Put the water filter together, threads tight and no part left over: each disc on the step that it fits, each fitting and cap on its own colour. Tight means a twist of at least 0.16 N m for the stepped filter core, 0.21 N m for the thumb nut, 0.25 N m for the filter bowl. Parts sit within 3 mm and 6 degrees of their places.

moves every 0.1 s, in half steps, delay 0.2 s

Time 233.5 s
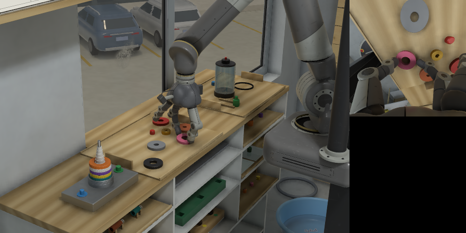C524 R508696669500600500444500583046t500464676i530624657m500534678r470625657e578561648

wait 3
Rt500505500m500495500
hold
Rm500495500
Rt500505500m500495500
Rt500505500m500495500
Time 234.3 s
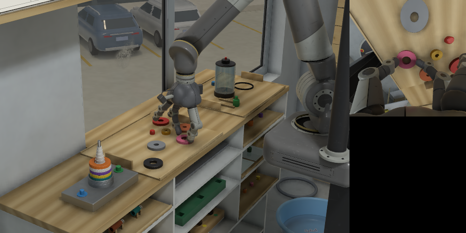C524 R508696669499600500444499583040t500467676i530624657m500531678r470625657e578561648

Rm500495500
R502502500t500505500m500499500
Rt500501500m500498499
Rt500504499i500498502m500492498r500498501
Rt500507498i500494505m500486496r500494505
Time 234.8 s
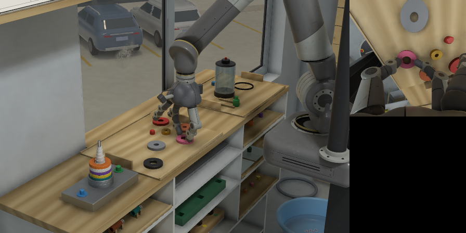C524 R508696670499600500444499583032t500472676i530624657m500527679r470625657e579561648

Rt500509497i500493506m500483495r500493506
Ri500492506r500492506
Ri500492506r500492506
Ri500492506r500492506
Ri500492505r500492505
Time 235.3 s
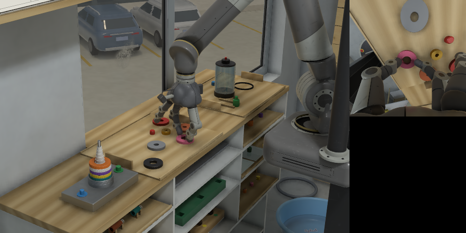C524 R508696670499600500444499583032t500472676i530617663m500527678r470616664e579561648

R500500500i500492505r500492505
R502492500i500492505r500492505
R500480496i500492505r500492505
R492470485500498502500i500492504r500492505
R483466470502496504500i500492504r500494503
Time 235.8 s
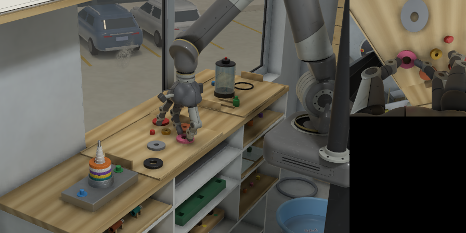C524 R508694669500600500444499583032t500472676i530605671m500527678r470605671e579561648

R475464455502494504500
R465460442505494506500
R458456430505492508500i500498501r500498501
R455456425505490508500
R451456421505490508500
